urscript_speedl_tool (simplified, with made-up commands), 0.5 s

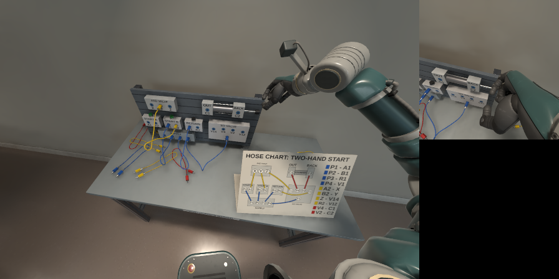R 183 280 422, -45 88 12, 26 1 96, 13, tips 17 27 107, 17 67 108, 7 43 74, -10 40 66, -21 39 60. Base. Head -5 48. Camera 1451, 0 74 67, 100 0 0

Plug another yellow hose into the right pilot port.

speedl(in_tool([0.000, 0.000, 0.000, 0.00, 0.00, 0.00]), a=5)
rq_move(221)
set_thumb([0.000, 0.000, 0.000])
set_index([0.000, 0.000, 0.000])
set_middle([0.000, 0.000, 0.000])
set_ring([0.000, 0.000, 0.000])
set_little([0.000, 0.000, 0.000])
set_base([0.012, -0.219, 0.041])
set_head([0.00, 0.00])
